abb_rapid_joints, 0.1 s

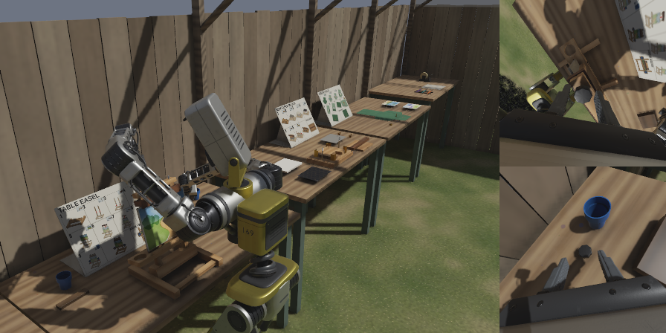R joints 86 26 -123 53 62 -54 -86, 661 -350 58, 46 -45 -76, -70 -71 0, 55. L joints 141 23 -128 85 -35 95 90, 408 137 384, -21 0 -98, 70 -69 -15, 45. Torso joints 368. Base. Camera -760 1025 1036, 55 -75 -38, -81 -59 0
T_ROB_R: MoveAbsJ [86.0,25.9,-122.7,52.8,62.0,-54.0,-85.6], vmax, fine, tool0;
T_ROB_R: g_MoveTo 55.0;
T_ROB_L: MoveAbsJ [141.5,23.4,-127.8,84.7,-34.6,95.0,89.5], vmax, fine, tool0;
T_ROB_L: g_MoveTo 44.7;
Set_torso [368.3];
Set_base [0.0,0.0,0.0];

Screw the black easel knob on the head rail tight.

T_ROB_R: MoveAbsJ [86.1,26.0,-122.7,52.9,62.0,-54.1,-85.6], vmax, fine, tool0;
T_ROB_L: MoveAbsJ [141.5,23.2,-127.9,84.4,-34.5,95.0,94.4], vmax, fine, tool0;
